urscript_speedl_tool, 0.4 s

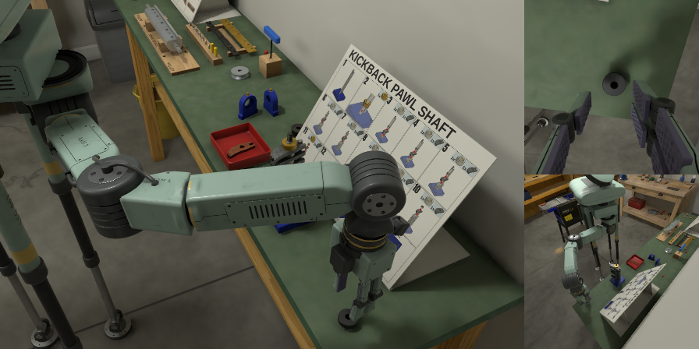R 145 682 466, 0 100 1, 54 1 -84, 44. Base. Camera 761, 0 67 74, 100 0 0

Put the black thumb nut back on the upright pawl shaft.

speedl(in_tool([-0.002, 0.006, 0.053, 0.00, 0.00, 0.00]), a=5)
rq_move(162)
set_base([0.000, 0.000, 0.000])
